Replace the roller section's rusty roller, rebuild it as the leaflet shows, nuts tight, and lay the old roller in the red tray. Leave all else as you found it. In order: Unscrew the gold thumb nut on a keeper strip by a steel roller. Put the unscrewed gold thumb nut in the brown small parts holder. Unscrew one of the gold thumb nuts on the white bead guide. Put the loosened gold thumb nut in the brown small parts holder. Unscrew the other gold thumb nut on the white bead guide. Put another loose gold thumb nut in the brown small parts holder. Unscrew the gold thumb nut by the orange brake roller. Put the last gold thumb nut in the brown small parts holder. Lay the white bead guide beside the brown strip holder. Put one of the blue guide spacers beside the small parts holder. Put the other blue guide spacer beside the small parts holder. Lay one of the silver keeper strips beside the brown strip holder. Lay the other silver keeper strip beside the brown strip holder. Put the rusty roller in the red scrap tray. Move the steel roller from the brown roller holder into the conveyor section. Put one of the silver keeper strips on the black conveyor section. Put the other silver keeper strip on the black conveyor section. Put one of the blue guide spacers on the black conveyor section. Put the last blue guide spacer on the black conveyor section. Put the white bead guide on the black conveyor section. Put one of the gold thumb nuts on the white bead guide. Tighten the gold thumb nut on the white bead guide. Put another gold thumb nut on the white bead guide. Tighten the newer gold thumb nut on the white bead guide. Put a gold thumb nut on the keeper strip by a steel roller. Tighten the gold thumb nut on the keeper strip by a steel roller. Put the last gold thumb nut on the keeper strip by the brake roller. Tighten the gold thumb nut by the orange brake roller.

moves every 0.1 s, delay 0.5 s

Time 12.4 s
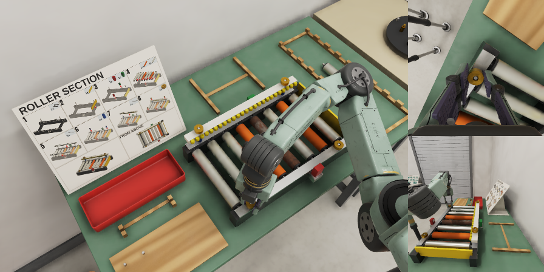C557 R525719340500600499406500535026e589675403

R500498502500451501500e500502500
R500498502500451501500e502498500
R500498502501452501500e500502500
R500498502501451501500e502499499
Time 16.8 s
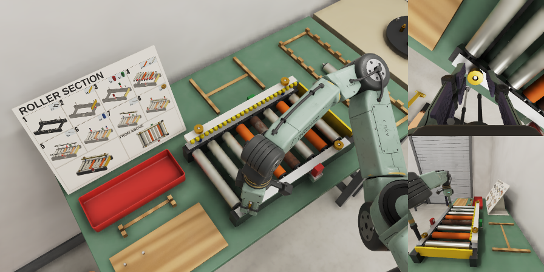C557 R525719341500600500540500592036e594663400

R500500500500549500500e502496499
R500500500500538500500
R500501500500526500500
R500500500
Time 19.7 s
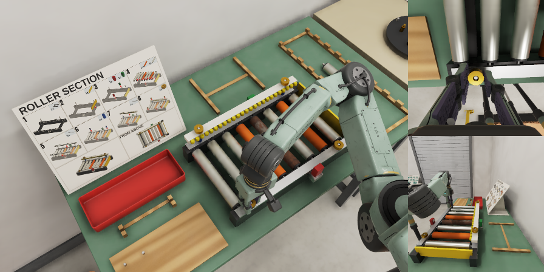C557 R525719341500600500580500560026e589674403

R501499501500450500500e500501500
R501499501501450500500e500499500
R500499501501450500500e499501500
R501499501501450500500e500499500
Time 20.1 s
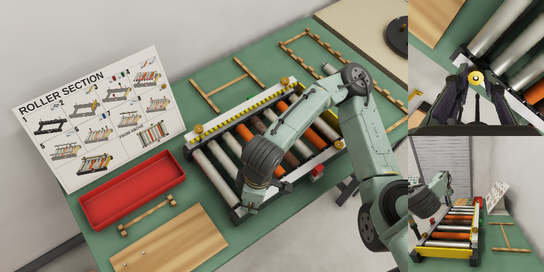C557 R525719341500600500516500599026e589674403

R501499502501449500500e502495499
R501499502501451500500e501498500
R501499502501451500500e501499500
R500499502501450500500e500501500
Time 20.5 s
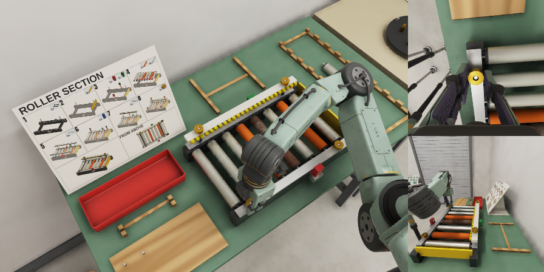C557 R525719340500600499444500583026e589674403

R500499502501451501500e501500500
R500499502501450501500e501500500
R500499502501450501500e503495499
R500498502500451500500e500501500
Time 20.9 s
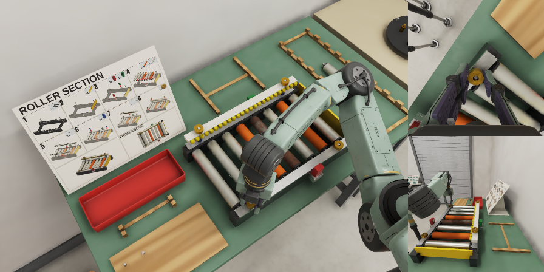C557 R525719340500600499402500521026e589674403

R500498502500450500500e501498500
R500498502501451501500e499502500
R500498502501450501500e501499500
R499498502500451500500e499503500
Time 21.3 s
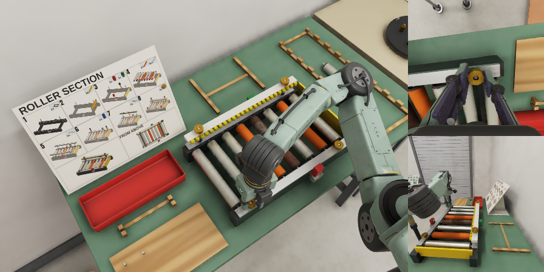C557 R525719340500600500415500447026e589674403

R499498501500452500500e494513502
R499498501500459500500
R499498501500470501500
R499498501500484501500
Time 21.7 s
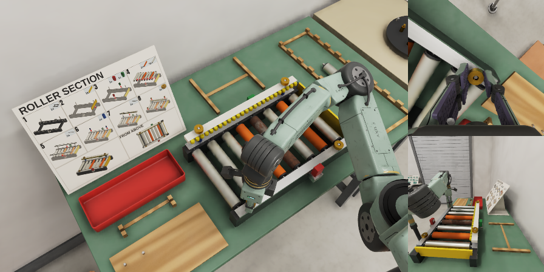C557 R526719340500600500475500403026e589675403

hold
hold
R499498501500500500515
R499498501500500500510
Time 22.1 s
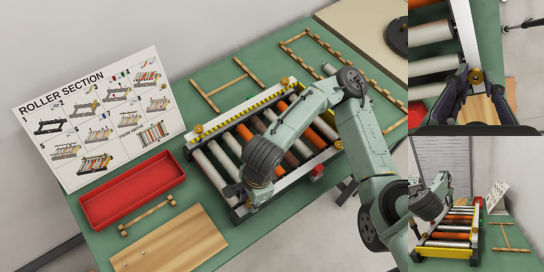C557 R526719341500600500543500410026e586679404

hold
hold
R500500500500503501500e503495500
R500500500500513500500
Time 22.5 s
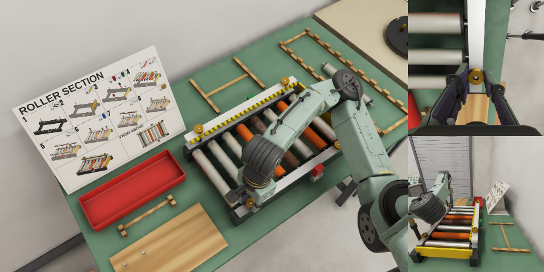C557 R526719341500600500556500417026e585682404

R500500500500525500500
R500501500500539500500e510481497
R500500500500549500500
R501500500500553500500e512474494
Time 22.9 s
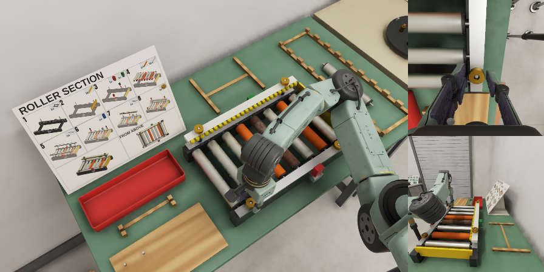C557 R525718341500600500556500417036e585682404

R500500500500553500500e513472493
R500500500500553500500
R500500500499554500500e506487497
R500500500499553500500e504495499
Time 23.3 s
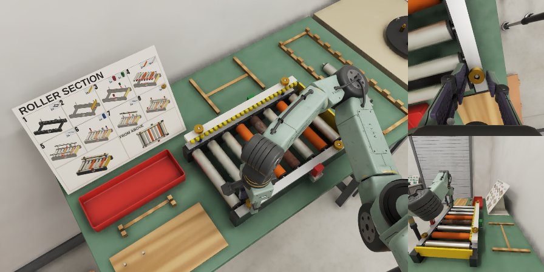C557 R525719341500600500523500403036e588676403

R500500500500554500500e501499500
R500500500500554500500e500502501
R500500500500554500500e499502501
R500501500500553500500e499503501
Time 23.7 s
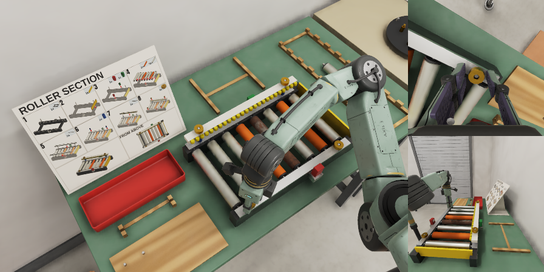C557 R525719341500600500445500417036e593664400

R500500500500553500500e499503501
R500500500500553500500e500498499
R500500500500554500500e499500500
R500500500500553500500e500499500
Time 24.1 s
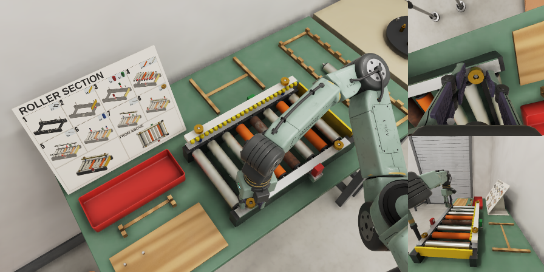C557 R525719341500600500401500483036e593664400

R500500500500554500500e500499500
R501500500500553500500e500501500
R500500500499553500500e501498499
R500500500499554500500e500501500
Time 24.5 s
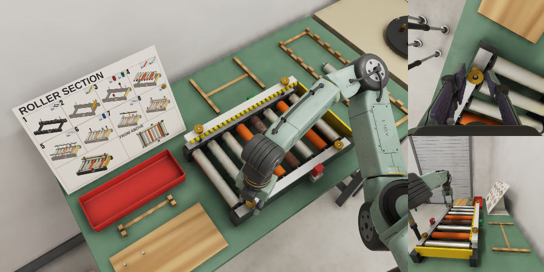C557 R525719341499600500420500560036e593664400

R500500500500553500500e500499499
R500500500500553500500e500499499
R500500500500554500500e499501500
R500500500499553500500e500498500
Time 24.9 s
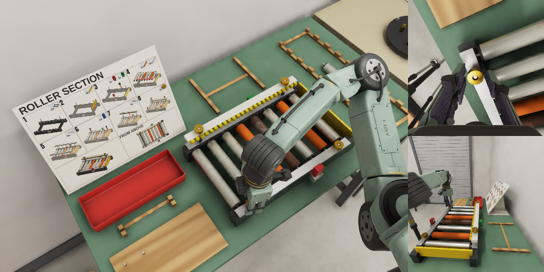C557 R525719341499600500488500599036e593664400

R500500500499554500500e500501500
R500500500500554500500e501499499
R500501500500551500500e500501500
R500500500500543500500
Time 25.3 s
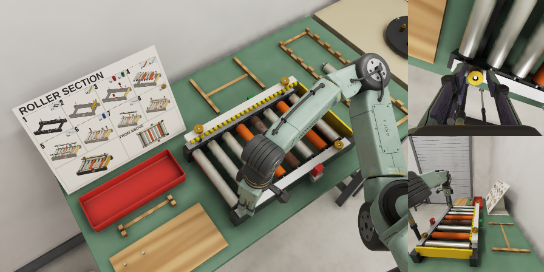C557 R525719341500600500565500576036e594663400

R500500500500533500500
R500500500500518500500
hold
hold
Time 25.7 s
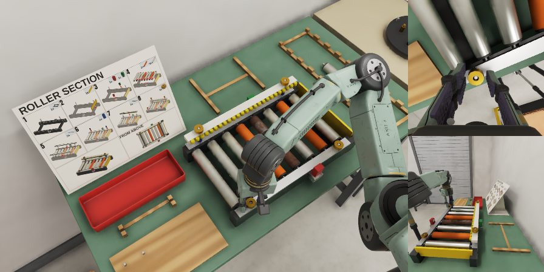C557 R525719341500600500600500504036e594663400

R500500500500500500480
hold
hold
hold
